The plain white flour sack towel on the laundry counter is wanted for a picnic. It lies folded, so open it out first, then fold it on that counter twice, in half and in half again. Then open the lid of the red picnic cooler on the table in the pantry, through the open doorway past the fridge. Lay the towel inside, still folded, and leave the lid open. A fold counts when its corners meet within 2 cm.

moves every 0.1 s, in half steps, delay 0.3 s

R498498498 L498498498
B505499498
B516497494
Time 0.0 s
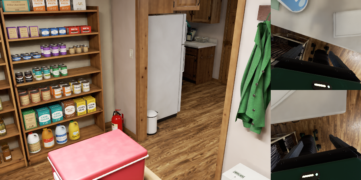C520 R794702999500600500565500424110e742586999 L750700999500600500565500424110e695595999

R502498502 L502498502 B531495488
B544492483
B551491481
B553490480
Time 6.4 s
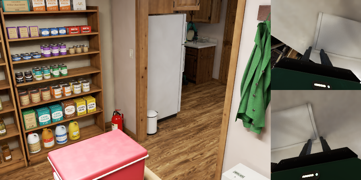C520 R842732999500600501586500448036e800612999 L784732999500600500586500448036e744599999

R498500500 L498502498
R498502498 L498502498
R498502498 L498502498
R498502498
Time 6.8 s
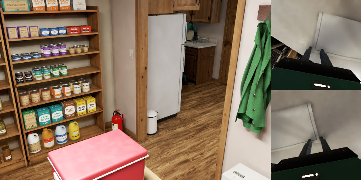C520 R842733999500600501586500448036e801612999 L784733999500600500586500448036e745600999

R498498498 L498496498
hold
hold
hold
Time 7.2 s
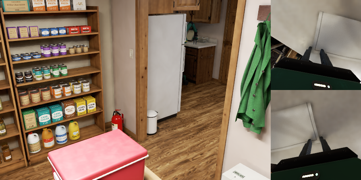C520 R842733999500600501586500448036e801613999 L784734999500600500586500448036e745600999

hold
hold
L500498500
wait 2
L498500498
hold
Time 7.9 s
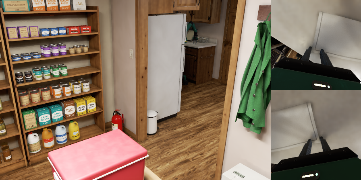C520 R842733999500600501586500448036e801613999 L784733999500600500586500448036e745600999

L498500498
hold
hold
R500500498
hold
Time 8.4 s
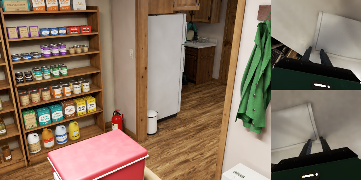C520 R842733999500600501586500448036e801613999 L784734999500600500586500448036e745600999

hold
R496500502 L502500496
R492500504500500500493 L506500494500500500493
R488500504 L510500494
R488498504498500498493 L510500494
R488498506 L510500494500500500493
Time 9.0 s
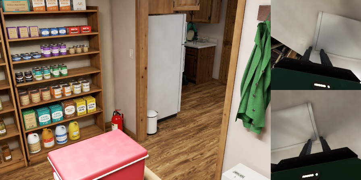C520 R842733999500600501586500448033e801613999 L785734999500600500586500448036e745600999

R490500506500500500493 L510500494
L506500494500500500493
hold
hold
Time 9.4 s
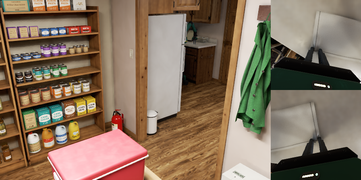C520 R839733999501600500586500448016e799612999 L787734999500600500586500448022e746601999

R498500500500500500494 L498500500500500500495
hold
R498500500500500500497 L498500500500500500497
hold
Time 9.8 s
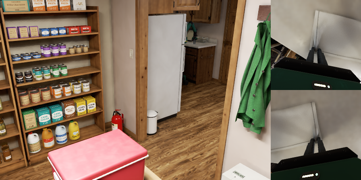C520 R839733999500600500586500448009e799612999 L788734999500600500586500448010e747601999

L500500500502500500497
hold
R500500498500500498497
R500500500500500498504
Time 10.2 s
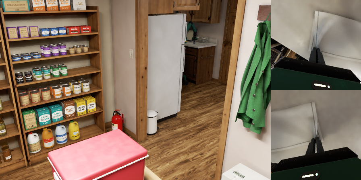C520 R839733999500600500586500448008e799612999 L787734999500600500586500448003e747601999

R500498500500500500500 L498498500
R500490500 L500490502500500500504
R502478504 L502478504
R504460508 L504460508
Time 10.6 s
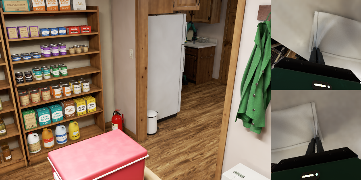C520 R839733999500600500586500448008e799612999 L787734999500600500586500448003e747601999

R504448512 L504450510
R502462508 L502464508
hold
L500498500
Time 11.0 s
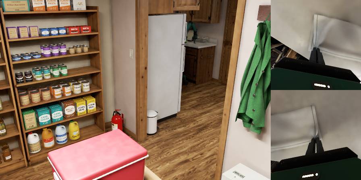C520 R840728999500600500586500448008e798611999 L788728999500600500586500448003e744599999

hold
hold
R498496498 L498496498
hold
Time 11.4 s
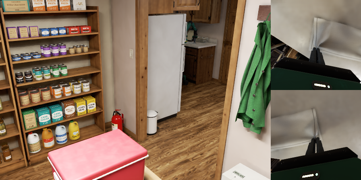C520 R840725999500600500586500448008e797609999 L789725999500600500586500448003e742597999

hold
R518468508508508492500 L528470522508508494500
R536440516516516484500 L558440544516516486500
R542426520520520482500 L570426552520520482500
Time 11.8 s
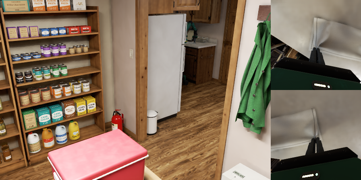C520 R840725999500600500586500448008e797609999 L789725999500600500586500448003e742597999

R542428520522520480500 L572426550522520480500
R544428520522518480500 L572428552522520480500
R546428520520518480500 L574426552522520480500
R546426520520520482500 L572426552522520480500
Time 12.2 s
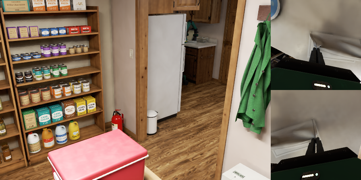C520 R848713999511599511579498438007e794604999 L801714999511599510579498439003e740596999

R544426520520520482500 L572426552522518480500
R544426520522520480500 L570426550522518480500
R544426520522518480500 L570426548522520480500
R542426520520516478500 L566424546520518478500
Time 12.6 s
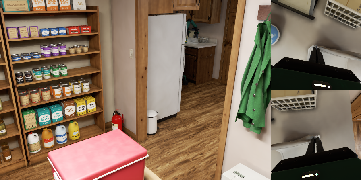C520 R858698999527594523569497427007e789599999 L817699999527594523569498428003e738594999

R544422522520512478500 L560422544520512476500
R546414528520508474500 L556414540522506474500
R548406532520502472500 L552406538522502472500
R548406534520500472500 L550404534520500470500
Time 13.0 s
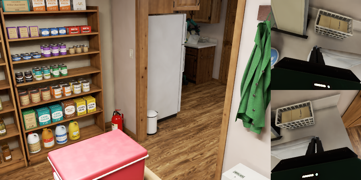C520 R867683999544584531559500419007e784595999 L832683999543585531559500419003e737594999

R546410530520500472500 L546410532520500472500
R538424526518500476500 L538424526516500476500
R528440520514500480500 L528440520514500482500
R514464510 L514466512508500490500
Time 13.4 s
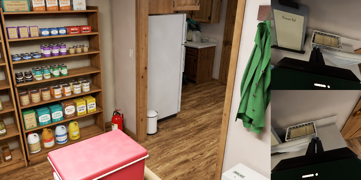C520 R878664999559569541557500418007e781594999 L843664999559569542558500418003e736593999

L504486502
R498496500
hold
R498498498
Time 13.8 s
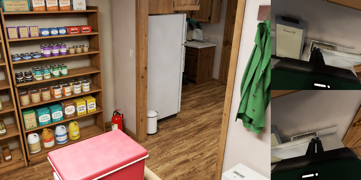C520 R883654999567558546557500418007e780593999 L849654999566559547557501418003e736593999

hold
hold
R496496496
hold
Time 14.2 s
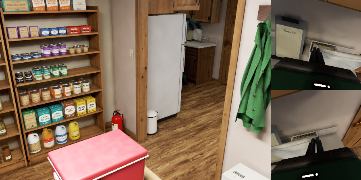C520 R883654999567558546557500418007e780593999 L848654999566559547557501418003e736593999

hold
hold
hold
hold
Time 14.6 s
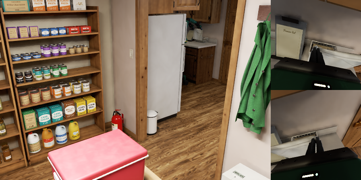C520 R883654999567558546557500418007e780593999 L848654999566559547557501418003e736593999

R498498498
hold
hold
hold
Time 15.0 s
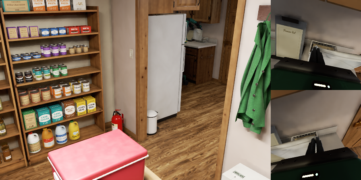C520 R883654999567559546557500418007e780593999 L848654999566559547557501418003e736593999

hold
hold
hold
hold
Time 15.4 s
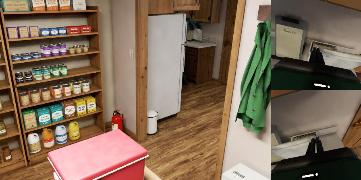C520 R883654999567559546557500418007e780593999 L848654999566559547557501418003e736593999

hold
hold
hold
hold
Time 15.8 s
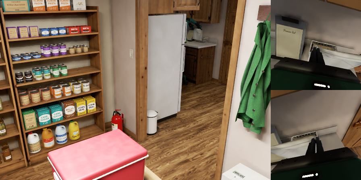C520 R883654999567559546557500418007e780593999 L848654999566559547557501418003e736593999

hold
hold
hold
hold
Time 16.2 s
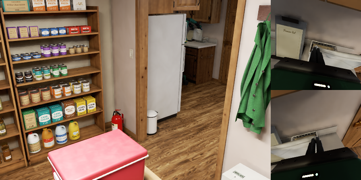C520 R883654999567559546557500418007e780593999 L848654999566559547557501418003e736593999

hold
hold
hold
hold
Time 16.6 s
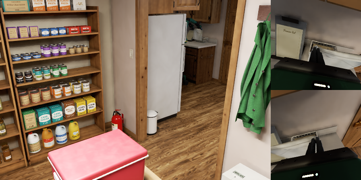C520 R883654999567559546557500418007e780593999 L848654999566559547557501418003e736593999

hold
hold
hold
hold
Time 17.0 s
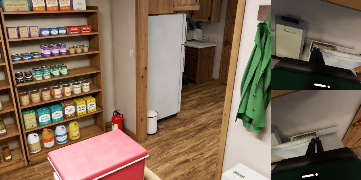C520 R883654999567559546557500418007e780593999 L848654999566559547557501418003e736593999

hold
hold
hold
hold
hold
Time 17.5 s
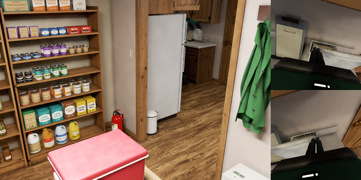C520 R883654999567559546557500418007e780593999 L848654999566559547557501418003e736593999

hold
hold
hold
hold
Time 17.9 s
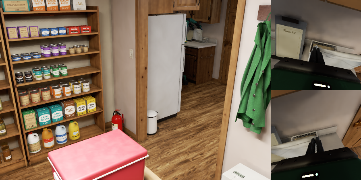C520 R883654999567559546557500418007e780593999 L848654999566559547557501418003e736593999

hold
R512534512504500496500 L512534510504500494500
R522568520504500494500 L522568516504502492500
R500582502498500502500 L500580498498502502500
R464574474490500514500 L462574474490500514500
R432558452484500522500 L430558450484500522500
R416550442482500526500 L416550440482500526500
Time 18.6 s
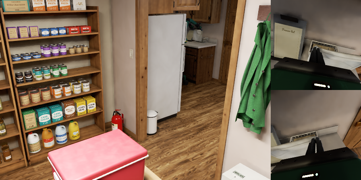C520 R885661999568556547557500418007e782596999 L851661999568556547557500418003e741596999

R416554442480500528500 L416552440480500528500
R422560444478500528500 L424560442478500530500
R426562446478500530500 L428564446480500530500
R424562448480500530500 L426564446480500528500
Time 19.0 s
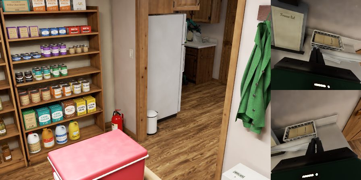C520 R875676999559569541557500418007e780594999 L839676999560569541557500418003e737593999

R424562446482500528500 L424564444480500526500
R424564446482500526500 L424564446480500526500
R426566448482498526500 L426566448482500526500
R428568450482500524500 L428566450482502526500
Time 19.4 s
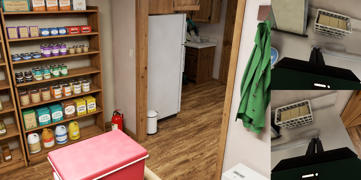C520 R858689999544585530557500418007e778592999 L824689999544584531557500418003e732591999

R430568450482500524500 L430568450482500524500
R430568450482500524500 L430568450482500524500
R430568448482500526500 L430568450484500524500
R430568450484500524500 L430568450484500524500
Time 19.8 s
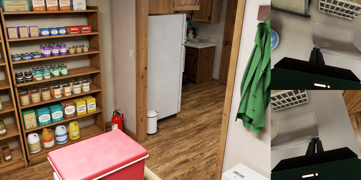C520 R843704999528594519557500418007e779592999 L808704999528594519557500418003e732591999

R434566452486500520500 L434566452486500520500
R438562456490500516500 L436564454488500516500
R446554462492500512500 L446554460490500512500
R456542468494500508527 L458540470494500508531
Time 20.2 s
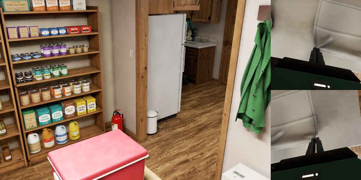C520 R828719999510599507557500418007e782594999 L793719999511599508557500418003e736594999

R476520480 L472520486
R496504488500500502500 L486506500
R506498488 L490498508
R508496486 L490496510
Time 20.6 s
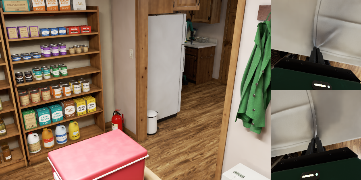C520 R817731999501600500557500418012e786597999 L782731999501600501557500418007e741597999

R506494488 L492494510
R504488490 L494490508
R502476494 L496476504
R500464498 L496462500
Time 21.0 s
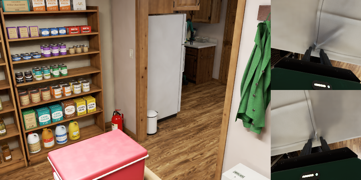C520 R817732999500600500557500418034e787598999 L780732999501600501557500418034e740597999

R498458498 L498458500
R496462498 L498462498
R498478498 L498476498
R500492500
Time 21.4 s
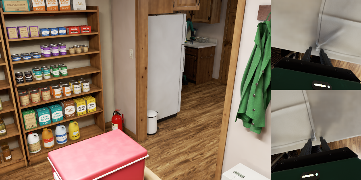C520 R818728999500600501557500418034e785595999 L779728999501600501557500418034e737595999

hold
hold
hold
hold
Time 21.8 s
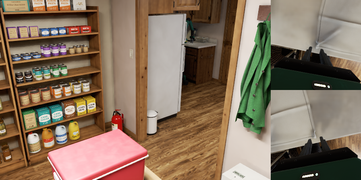C520 R818723999500600501557500418034e783593999 L779723999501600501557500418034e734593999

L498496500
R498496500 L498496500
hold
hold
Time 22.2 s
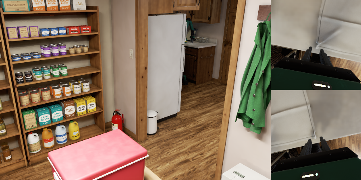C520 R818723999500600500557500418034e783593999 L779723999501600501557500418034e734593999

hold
R510512496500500500493 L498498500500516500493
R520524494 L498498500500530500500
R516528496498500500493 L500500502500534500493
R504526498498500500493 L500500500500534502500
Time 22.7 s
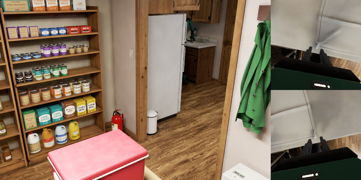C520 R818723999500600500557500418034e782593999 L779723999501600501556500417033e734593999

R496520500500500500493 L498498500500536502493
R494512504502500500493 L498498500500536500500
R492506506500500500494 L498498500500534500495
R490504510500500498495 L498498500500534500500
